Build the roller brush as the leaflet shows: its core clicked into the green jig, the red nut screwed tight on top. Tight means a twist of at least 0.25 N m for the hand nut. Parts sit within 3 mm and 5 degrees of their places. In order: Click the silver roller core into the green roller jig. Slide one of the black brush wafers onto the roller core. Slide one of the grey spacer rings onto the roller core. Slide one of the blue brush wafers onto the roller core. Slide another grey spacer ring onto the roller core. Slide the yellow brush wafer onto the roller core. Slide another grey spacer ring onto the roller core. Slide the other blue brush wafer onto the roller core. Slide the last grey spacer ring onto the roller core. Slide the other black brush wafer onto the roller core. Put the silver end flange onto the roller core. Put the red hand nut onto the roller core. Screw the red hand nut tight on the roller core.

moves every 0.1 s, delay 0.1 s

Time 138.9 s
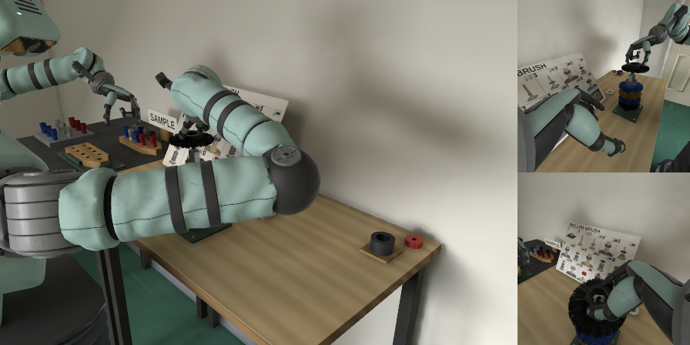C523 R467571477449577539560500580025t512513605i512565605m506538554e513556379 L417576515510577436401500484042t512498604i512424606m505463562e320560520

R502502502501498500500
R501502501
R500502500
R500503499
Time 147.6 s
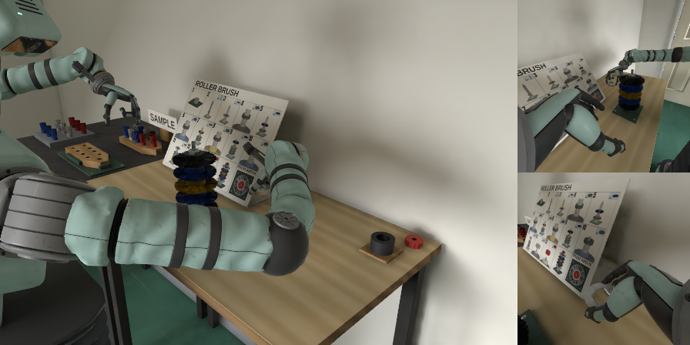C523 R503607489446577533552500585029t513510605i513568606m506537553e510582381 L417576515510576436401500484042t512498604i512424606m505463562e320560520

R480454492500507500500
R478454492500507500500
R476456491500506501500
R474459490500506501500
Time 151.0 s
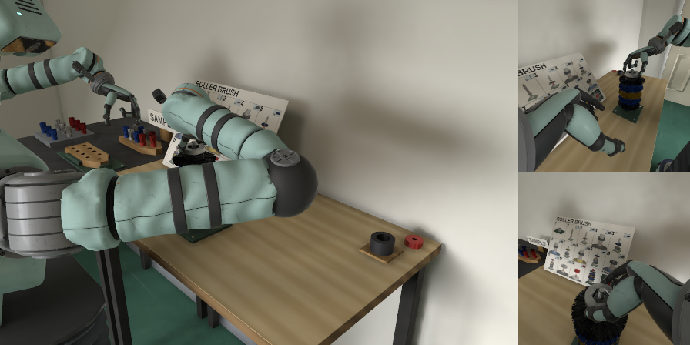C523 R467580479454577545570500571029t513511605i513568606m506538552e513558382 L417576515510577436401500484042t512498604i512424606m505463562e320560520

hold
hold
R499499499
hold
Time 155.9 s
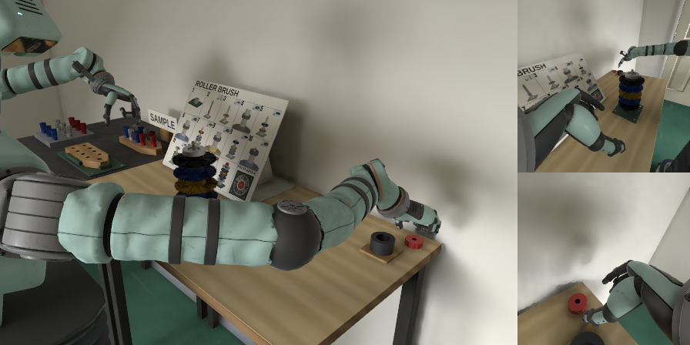C523 R589615448521582554593500463037t513505605i513573606m505537562e513573373 L417576515510577437401500484042t512498604i512424606m505463562e320560520

R500503503
R501508507
R504514511 L499499499
R505519515
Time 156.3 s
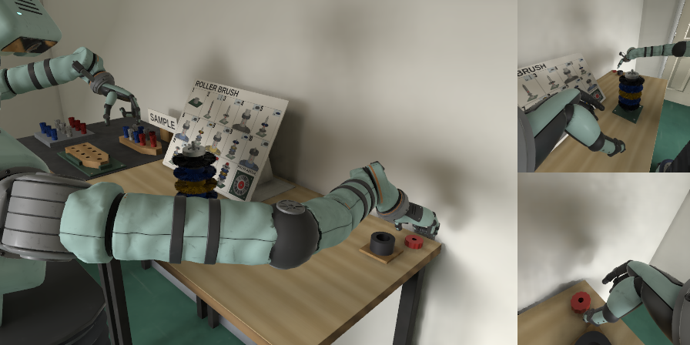C523 R590618451521582554593500464037t513505605i513573606m505537562e513574375 L417576515510577437401500484042t512498604i512424606m505463562e320560520

R504520515
R504517513
R502512509
R500506504
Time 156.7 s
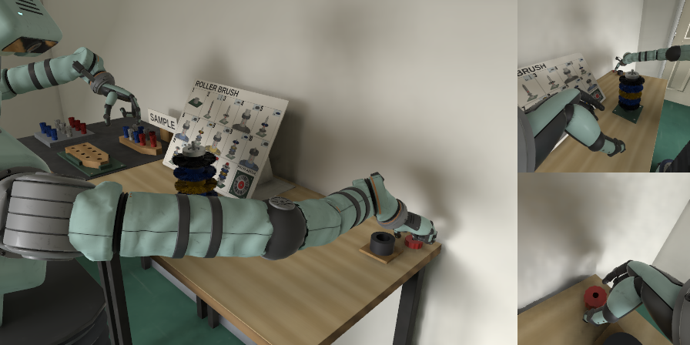C523 R592627457520582554593501464037t513505605i513573606m505537562e510579387 L417576515510577437401500484042t512498604i512424606m505463562e320560520

R499502501
hold
hold
R498498499t500502500i500499500
Rt500504500i500497500
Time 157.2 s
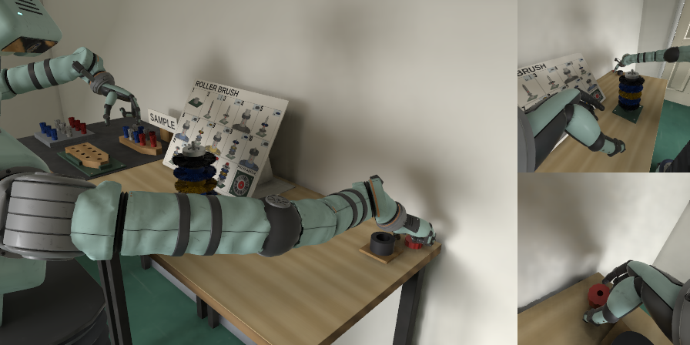C523 R592628458521582554593500464037t513505605i513573606m505537562e508580391 L417576515510577437401500484042t512498604i512424606m505463562e320560520

hold
R498498499t500504500i500497500
Rt500503500i500496500
Rt500503500
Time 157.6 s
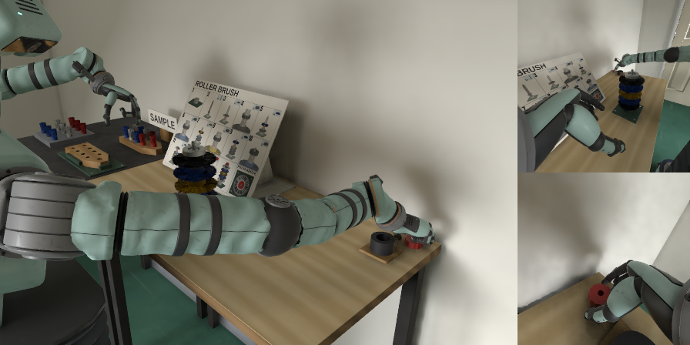C523 R592628459521582553593500463032t513509605i513570606m505537562e508580391 L417576515510577436401500484042t512498604i512424606m505463562e320560520

Rt500503500i500496500
R498498498t500504500i500495500
Rt500504500i500495500
Rt500504500i500494500
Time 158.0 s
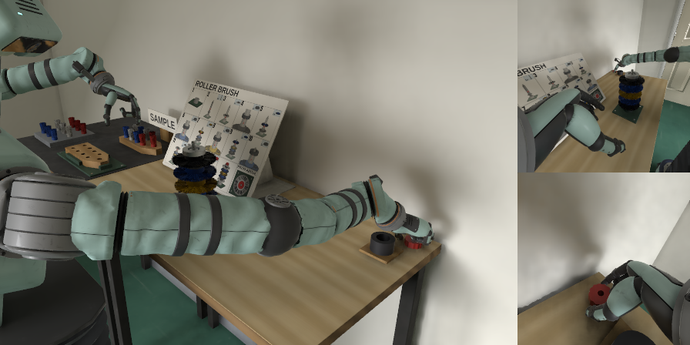C523 R592628459521582554593500463026t513513605i513565606m505537562e508580391 L417576515510577436401500484042t512498604i512424606m505463562e320560520

Rt500504500i500494500
Rt500503499i500496499
Rt500508498i501492498m500500499
Rt501514497i502487496m500500497
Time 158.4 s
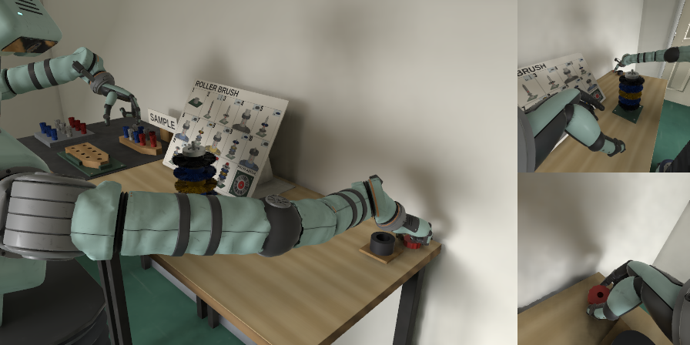C523 R592628458521582553593500463022t513515605i513562606m505537562e508580391 L417576515510577436401500484042t512498604i512424606m505463562e320560520

Rt501515497i502486496
Rt501516497i501485497m500500497
Rm500500497
R498498498t501516497i501485497
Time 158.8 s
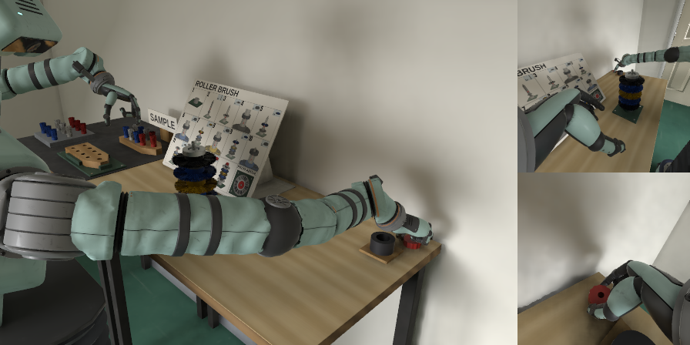C523 R592628458521582554593500463020t513516604i513560605m505537558e508580391 L417576515510577436401500484042t512498604i512424606m505463562e320560520

Rt501516497i502484496m500500497
R498498498
Rm500500498
Rm500500498
R498496498
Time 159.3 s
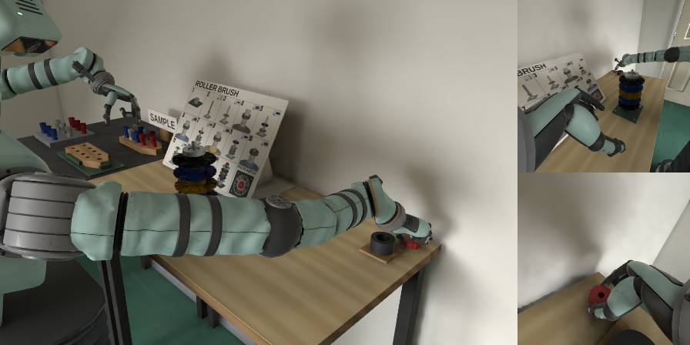C523 R592628458521582553593500463020t513516604i513560605m505537555e509580391 L417576515510577436401500484042t512498604i512424606m505463562e320560520

R498493498
R497488499500499500500m500501499
R494483500500498500500
R488480501500495500500
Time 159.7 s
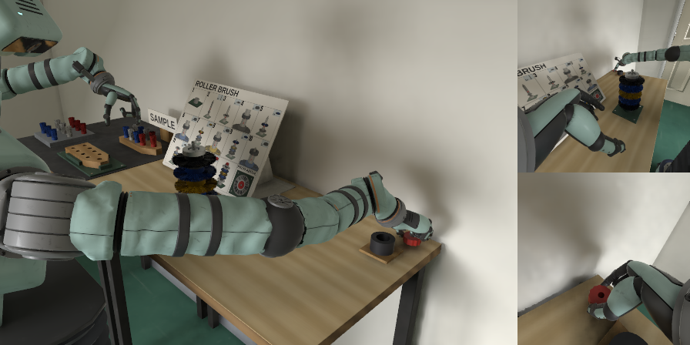C523 R591625458520582554593500464020t513516604i513560605m505537553e509579389 L417576515510577436401500484042t512498604i512424606m505463562e320560520

R482477501500492500500e507489479
R475476503500489500500e507487476
R468478504500485501500
R465479505500483501500
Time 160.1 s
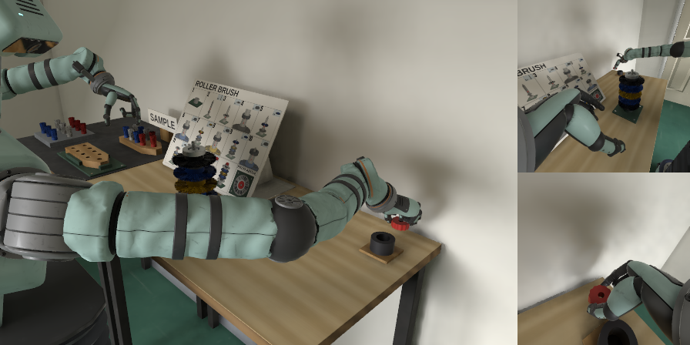C523 R582616460513582556597499477020t513516604i513560605m505538553e512575379 L417576515510577436401500484042t512498604i512424606m505463562e320560520

R463479506500482500500
R463479506501481501500
R463479506501481501500
R463478507500482501500
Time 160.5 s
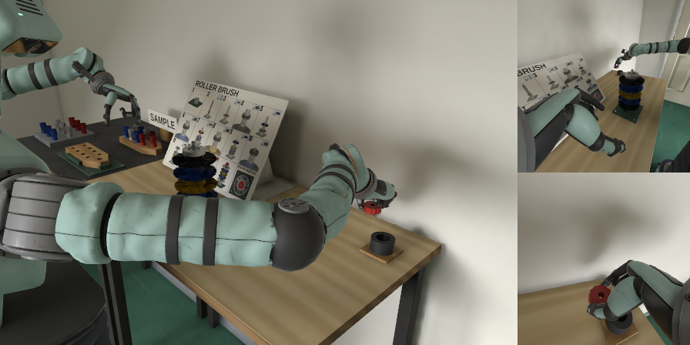C523 R566607463498582557600499504020t513516604i513560605m505538553e514570368 L417576515510577436401500484042t512498604i512424606m505463562e320560520

R463478507500482501500
R463479507500482501500
R463479507500482501500
R463478507500481501500
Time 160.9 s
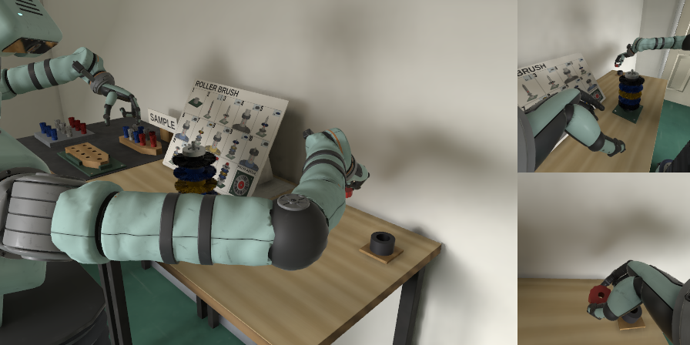C523 R549599466483582554595500530020t513516604i513560605m505538553e514566363 L417576515510577436401500484042t512498604i512424606m505463562e320560520

R463478507501481501500
R463478507501482501500e500491501
R463478507500482500500
R462478507500482500500
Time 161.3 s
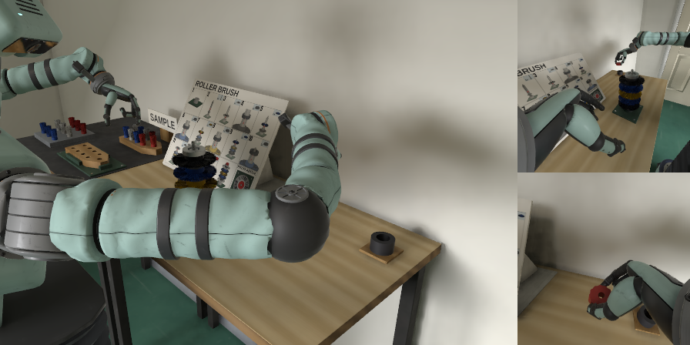C523 R533590469469582548584500555020t513516604i513560605m505538553e513562361 L417576515510577436401500484042t512498604i512424606m505463562e320560520

R462478508500482501500
R463479508500482501500
R463478508501482501500
R463478507500482500500
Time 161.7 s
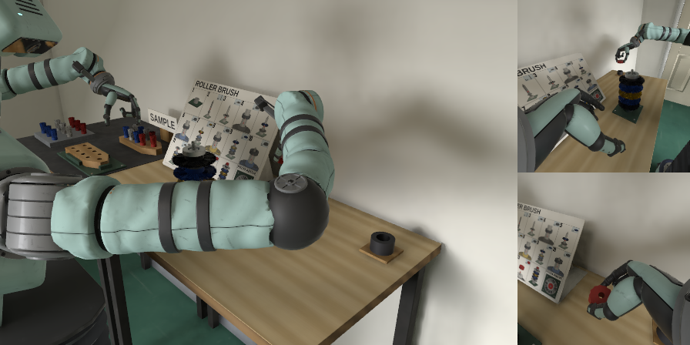C523 R516581472457582538566500575020t513516604i513560605m505538553e514560364 L417576515510577436401500484042t512498604i512424606m505463562e320560520

R462478507500482500500
R462479507500482501500
R463480507500483501500
R464483507500485500500
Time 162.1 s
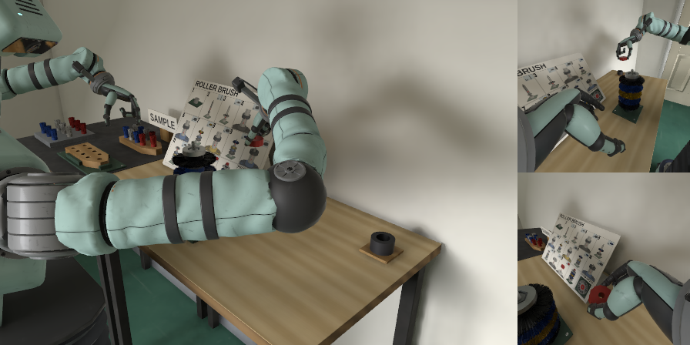C523 R499573475449582525544500590020t513516604i513560605m505538553e514558370 L417576515510577437401500484042t512498604i512424606m505463562e320560520

R465487507501488500500
R466491506501492501500
R468496505500496501500
R471499504
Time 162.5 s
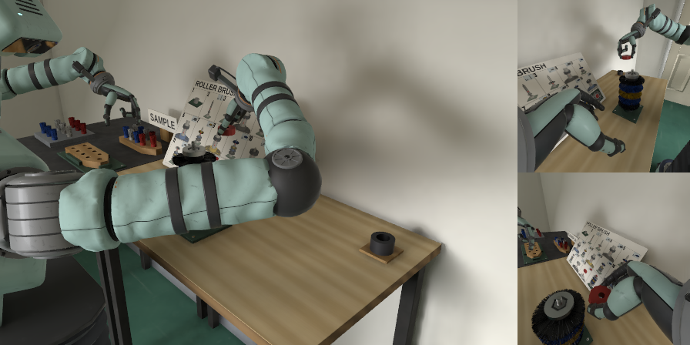C523 R484568478445582517529500596020t513516604i513560605m505538553e513556378 L417576515510577436401500484042t512498604i512424606m505463562e320560520

R474500503
R480500502
R487499501
R493499500
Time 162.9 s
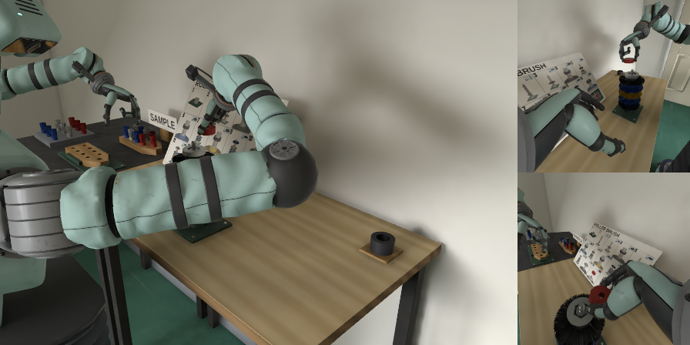C523 R474569480445582516528500596020t513516604i513560605m505538553e512555382 L417576515510577436401500484042t512498604i512424606m505463562e320560520

R497499499
R499499499500499500500
R499498499
hold
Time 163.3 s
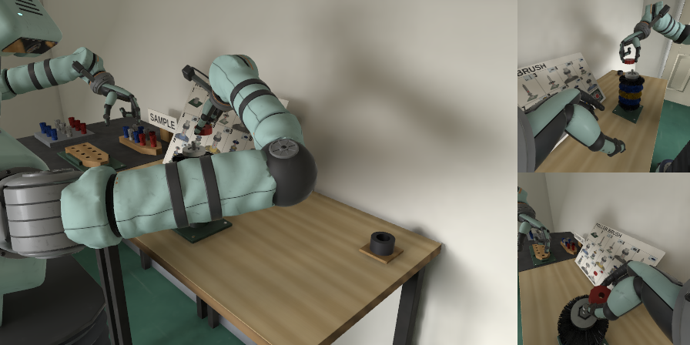C523 R472569480445582516528500596020t513516604i513560605m505538553e512555382 L417576515510577436401500484042t512498604i512424606m505463562e320560520

hold
R500499498
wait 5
R501499499
hold
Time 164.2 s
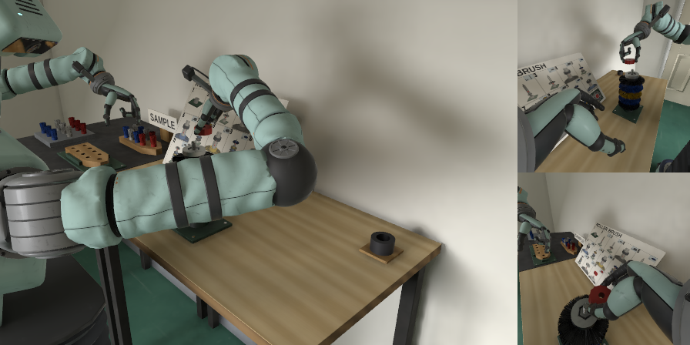C523 R472569480445582516528500596020t513516604i513560605m505538553e512555382 L417576515510577436401500484042t512498604i512424606m505463562e320560520

hold
R500498498
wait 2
R497500498500500499500
R494501498
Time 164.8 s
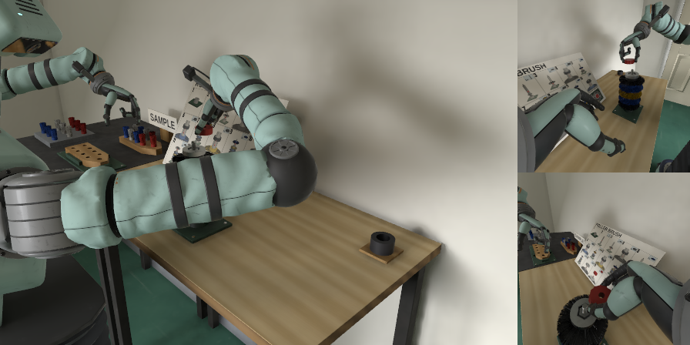C523 R473569480445582516528500596020t513516604i513560605m505538553e512555382 L417576515510577436401500484042t512498604i512424606m505463562e320560520

R490502497500500498500
R488503497
R489504497499500498500
R491503497499500498500
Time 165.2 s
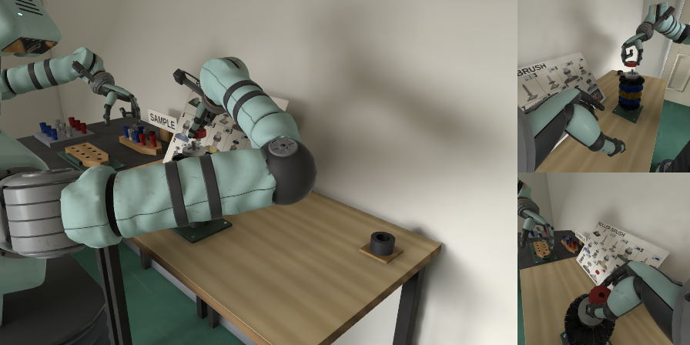C523 R468571479447583515528500596020t513516604i513560605m505538553e512554383 L417576515510577436401500484042t512498604i512424606m505463562e320560520

R494502497
R498502498
hold
hold
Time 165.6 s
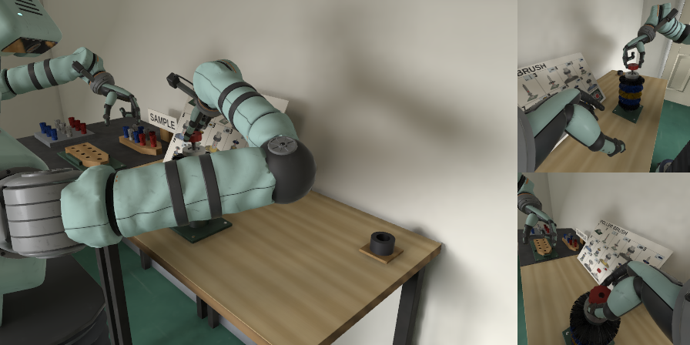C523 R466573479448584515528500596020t513516604i513560605m505538553e512554383 L417576515510577436401500484042t512498604i512424606m505463562e320560520

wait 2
R499500499
R499501499
R500502499
R500502498
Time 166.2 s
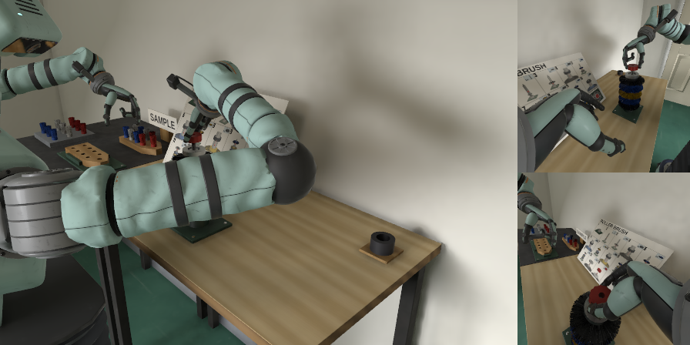C523 R466573479448584515528500596020t513516604i513560605m505538553e512555384 L417576515510577436401500484042t512498604i512424606m505463562e320560520

R500501498
R500501499
R500502499
R499502498
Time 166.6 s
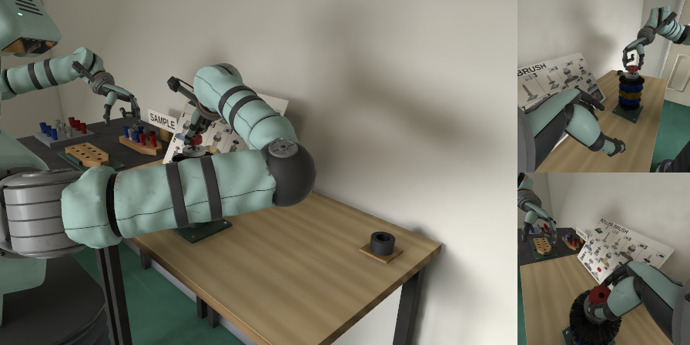C523 R467575479448584515528500596020t513516604i513560605m505538553e512555383 L417576515510577436401500484042t512498604i512424606m505463562e320560520

R499502498
R500502499
R500502499
R500502498
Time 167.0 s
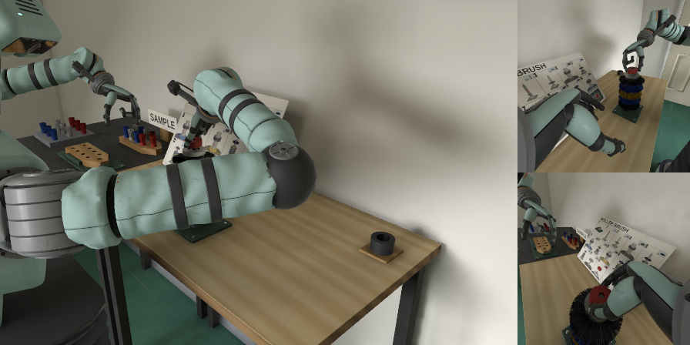C523 R466576479448584515528500596020t513516604i513560605m505538553e512556383 L417576515510577436401500484042t512498604i512424606m505463562e320560520

hold
R500498499
hold
hold
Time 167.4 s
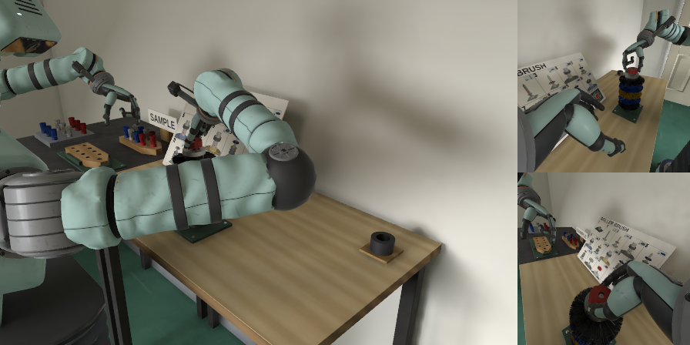C523 R466577479448584515528500596020t513516604i513560605m505538553e512557383 L417576515510577436401500484042t512498604i512424606m505463562e320560520

hold
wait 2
R500499498500508500500
R499499497500516500500
R499498497500518500500
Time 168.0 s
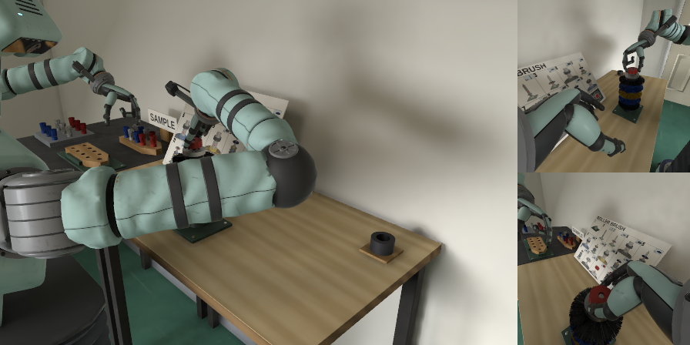C523 R466577479450584519536500593020t513516604i513560605m505538553e512556383 L417576515510577436401500484042t512498604i512424606m505463562e320560520

R499498497500518500500
R499499497500518500500
R499499497500517499500t502512498i501488498
R499498497500511499500t500504499i500496499
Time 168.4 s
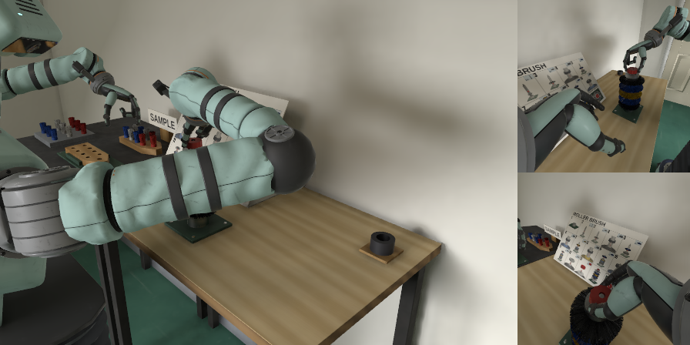C523 R466577479457584532560500580020t512517604i513560605m505538553e511550383 L417576515510576436401500484042t512498604i512424606m505463562e320560520

Rt500499500i500500499
R500498498t500498500i500501500
Rt500498500i500501500
Rt500497500i500501500
Rt500495500i500505500m500500501
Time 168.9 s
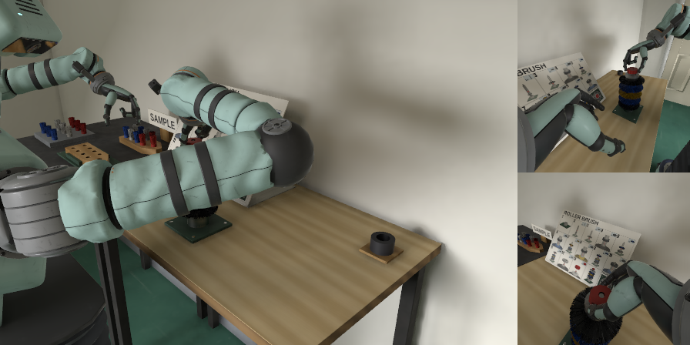C523 R467576479459584535565500576023t512514604i513564605m505538553e511548384 L417576515510577436401500484042t512498604i512424606m505463562e320560520

Rt500490500i500512500m500499505
Rt501486500i500515500m500498506
Rt501484500i500516499m500499506
Rt500484499i500513499m500500505
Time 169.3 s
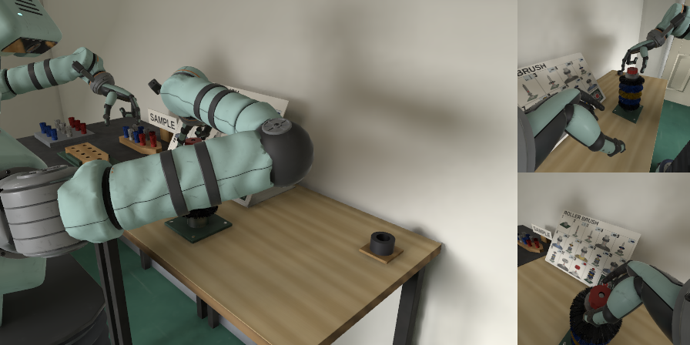C523 R467576479459585535565500576042t512502605i513577606m505536558e511548384 L417576515510577436401500484042t512498604i512424606m505463562e320560520

Ri500509498
Rt500495499
hold
hold
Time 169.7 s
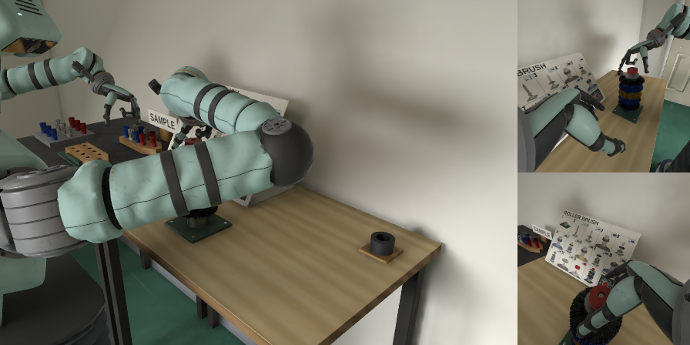C523 R467576479459585535565500576060t512489603i513589603m505536562e511548384 L417576515510577436401500484042t512498604i512424606m505463562e320560520

hold
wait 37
R497498497497500496500
R495498495493500492500
R493498494491500490500
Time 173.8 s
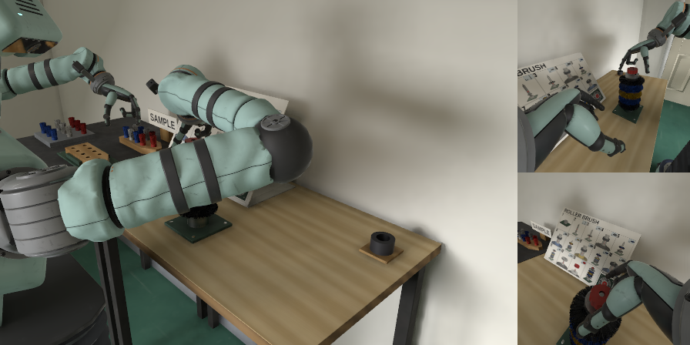C523 R466576478463587532565500576061t512489603i513589603m505536562e510547385 L417576515510577436401500484042t512498604i512424606m505463562e320560520

R493497493490500488500
R493498493489500487500
R493498493489500487500
R493498493489500488500
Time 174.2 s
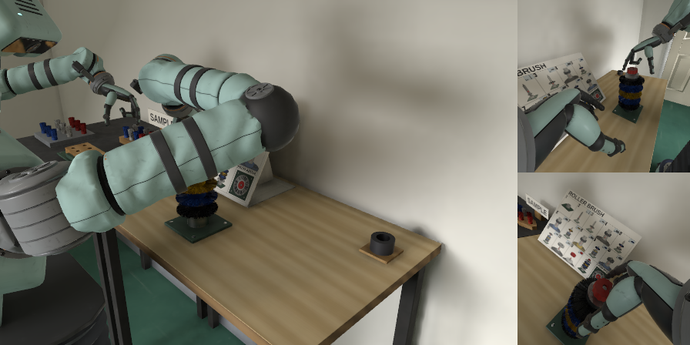C523 R463577476480596517565500576061t513489603i513589603m505536562e506538391 L417576515510577436401500484042t512498604i512424606m505463562e320560520

R493498493490500488500
R493498494491500489500
R494498493492500491500
R499498489495498494500i500494502
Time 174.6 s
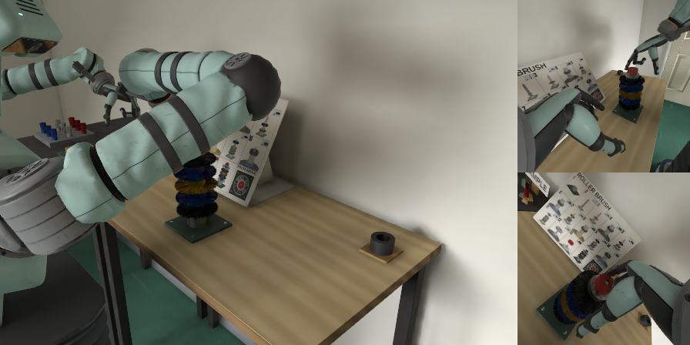C523 R462577473497600503565500576064t513489603i513595601m505536562e500529398 L417576515510576436401500484042t512498604i512424606m505463562e320560520

R504498486498495498500i500491504
R505498483500494500500i498488505
R502499482501494500500i498485506
R496499485500494501500i499482506
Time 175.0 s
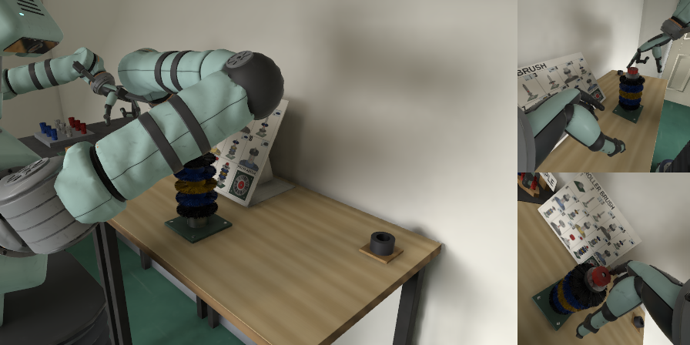C523 R464576468501600500559500580065t512489603i511598600m505536562e501528395 L417576515510577436401500484042t512498604i512424606m505463562e320560520

R491499490500494501500i503483506
R488500495500494500500i504487505
R486501500499493501500i505491503
R487500505499493501500i505496501
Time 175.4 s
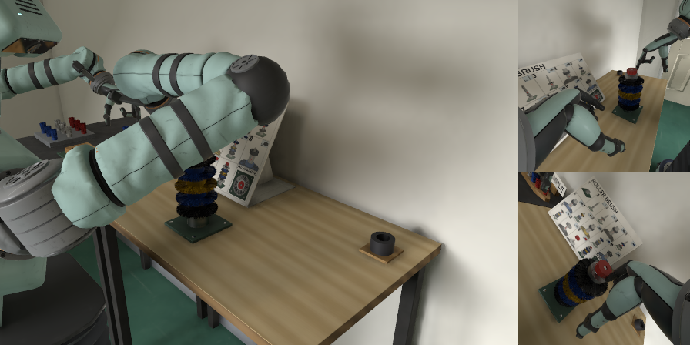C523 R461576464501600501553499585057t513489603i509581606m505536562e502528392 L417576514510577437401500484042t512498604i512424606m505463562e320560520

R490499507500493501500i504502500
R494499507500493500500i502507498
R497499507500494500500i501510498
R502499507501495501500i500510497
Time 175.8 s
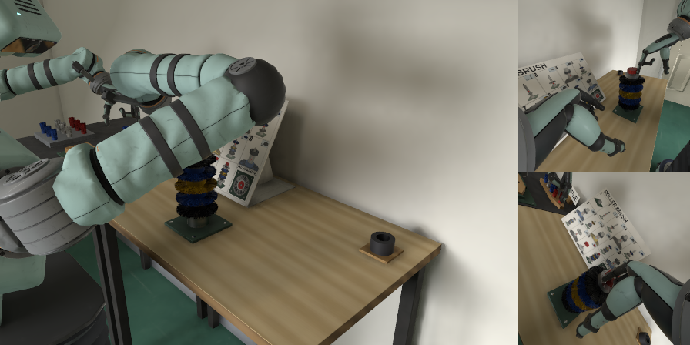C523 R457577468501600500544500590056t513489603i515580606m505536562e502530395 L417576515510576436401500484042t512498604i512424606m505463562e320560520

R506499507501495500500i499508497
R510499505500494500500
R513499502500494500500
R516499498501495500500i498502499
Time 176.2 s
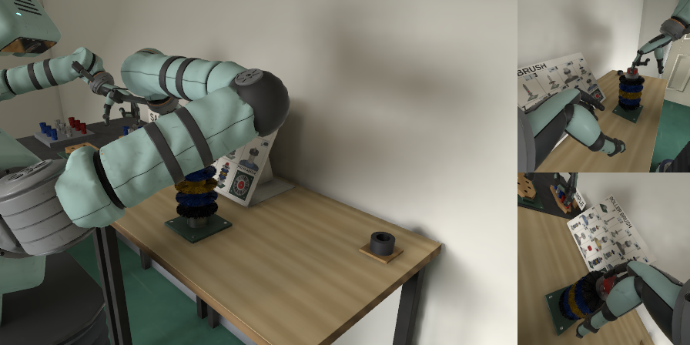C523 R459577471500600500536500593060t513489603i517587604m505536562e503534395 L416576515510576436401500484042t512498604i512424606m505463562e320560520

R518498495501495500500i497498500
R518498491500495500500i495493502
R515498487500496500500i494488503
R509498484501496500500i493483505
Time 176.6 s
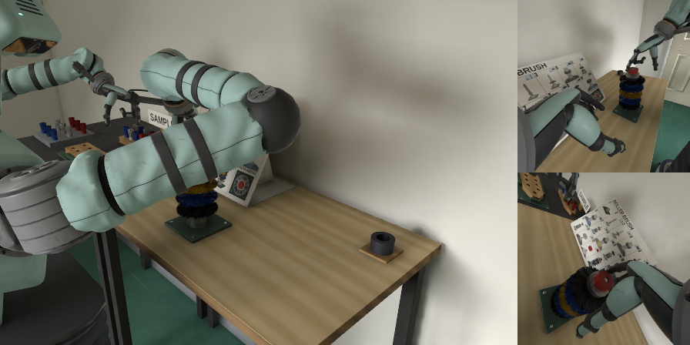C523 R466577470500600499527501596064t513489603i517596601m505536562e507539390 L417577515510576436401500484042t512498604i512424606m505463562e320560520

R503498483501495500500i495479506
R497498485500494500500i499479506
R492499489500494500500
R489500494500494500500i502493501e502506499
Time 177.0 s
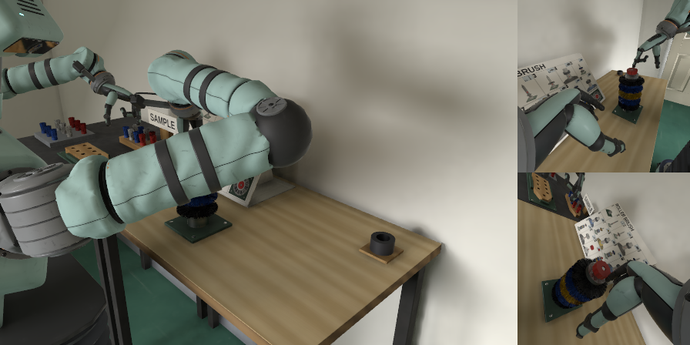C523 R468576464501600501520499598057t513489603i509581605m505536562e509540383 L417576514510577437401500484042t512498604i512424606m505463562e320560520

R488500498499494501500i502497501e501506504
R488501500499494501500i502500500e500507508
R489500503499494500500i502507499e500505509
R493499505500494500500i502511498
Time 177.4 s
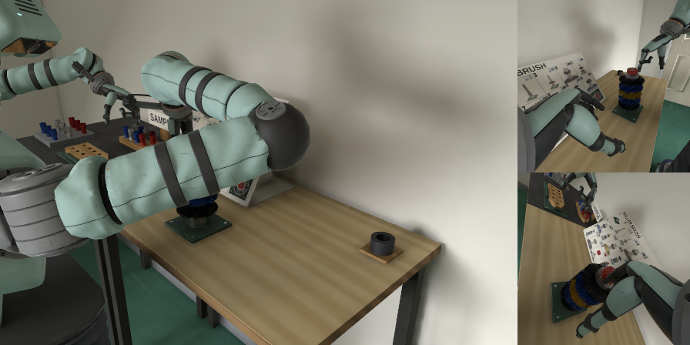C523 R463577464500600500511500599054t513489603i511575606m505536562e509542384 L417576515510576436401500484042t512498604i512424606m505463562e320560520

R496498507500494500500i502514497
R501499509500494500500i501514496
R506499510501494500500i500513496
R511499509501495500500
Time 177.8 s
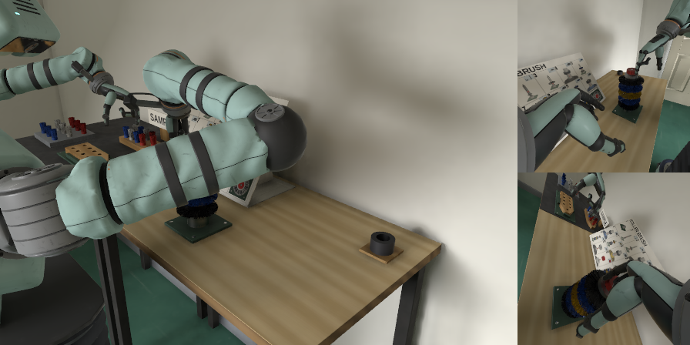C523 R462577467500600500501500600058t513489603i516583605m505536562e509544388 L416576515510577437401500484042t512498604i512424606m505463562e320560520

R514498506500495500500i498505498
R517498502500495500500i496500500
R518498498501496500500i496495501
R517498494501496500500i495490503
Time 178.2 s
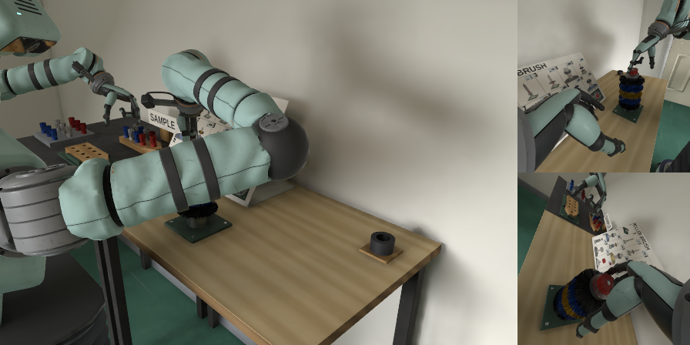C523 R467577471500600499492501600063t513489603i517594601m505536562e510548387 L417576515510576436401500484042t512498604i512424606m505463562e320560520

R515498491501495500500i496486504
R511498488501495500500i497482505
R505498486500495500500i500480506
R498499486500494500500i502482505
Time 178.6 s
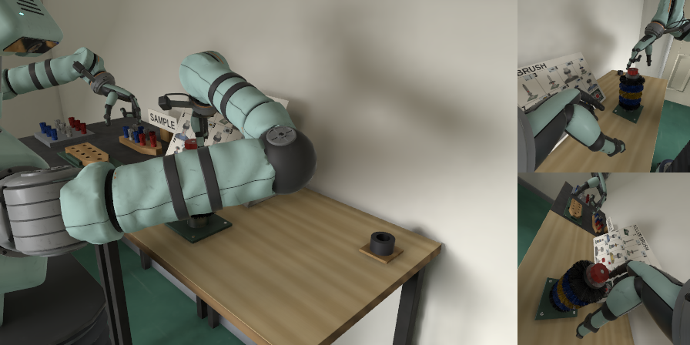C523 R473577468500600500485500599061t513489603i509589602m505536562e512550382 L417576515510577436401500484042t512498604i512424606m505463562e320560520

R493499488500494500500i503488503
R490499492500494500500i503495501
R490499495500494500500i502508499
R490499498500494500500i501513498
